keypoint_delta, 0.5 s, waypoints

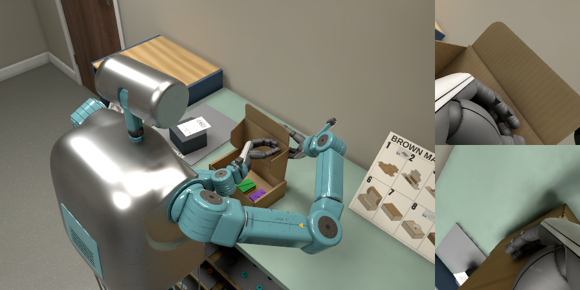R 204 911 1043, -72 1 70, 10 99 9, 83, tips 18 -2 124, 21 95 125, 7 95 126. L 188 935 1021, 98 -4 18, 18 0 -98, 9, tips 15 -34 124, 21 -58 125, 4 -57 124. Base. Camera 1146, 0 67 74, 100 0 0

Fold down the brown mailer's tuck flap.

R484510487475521477524489523t494502500i500500500m496500499 L503500502501500494499500505t500500500i500495502m499493503 B500500500
